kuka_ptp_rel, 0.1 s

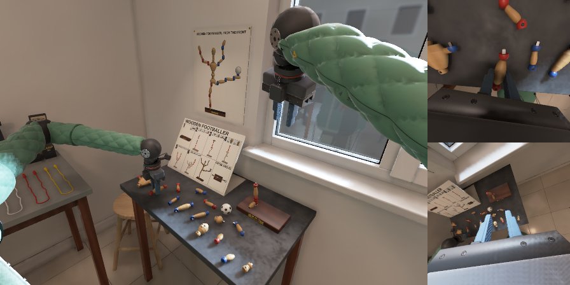R joints 116 47 -80 107 -80 93 -110, 725 -174 475, 39 16 -91, -8 -98 -20, 29. L joints 93 67 -97 126 86 -85 53, 619 324 46, 4 1 -100, -10 -100 -1, 22. Torso joints 477. Camera 216 -413 630, 66 64 -39, 70 -72 2

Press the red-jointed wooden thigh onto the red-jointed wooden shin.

L: PTP_REL {A1 0.03, A2 -1.57, A3 0.53, A4 0.35, A5 -3.41, A6 1.03, A7 2.18}
L: GRIP(0.5)
